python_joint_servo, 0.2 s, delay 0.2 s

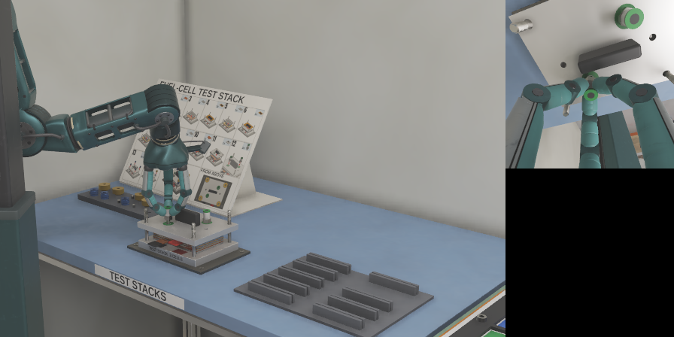R joints 87 5 103 40 -103 101, 163 -325 90, -2 -1 -100, -100 -5 2, 7, tips 0 -10 152, 11 6 151, -11 6 151. Torso joints 833. Base. Camera -1459 -525 641, 96 1 -27, 2 -100 0
arm.servo_j([1.519, 0.093, 1.792, 0.701, -1.804, 1.771])
arm.gripper.move(0.007)
arm.move_thumb(0.000, -0.010, 0.152)
arm.move_index(0.011, 0.006, 0.151)
arm.move_middle(-0.011, 0.006, 0.151)
torso.move(0.833)
base.move(0.000, 0.000, 0.000)

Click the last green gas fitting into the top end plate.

arm.servo_j([1.518, 0.089, 1.764, 0.697, -1.779, 1.751])
arm.gripper.move(0.031)
arm.move_thumb(0.000, 0.019, 0.131)
arm.move_index(-0.024, -0.013, 0.120)
arm.move_middle(0.024, -0.014, 0.120)
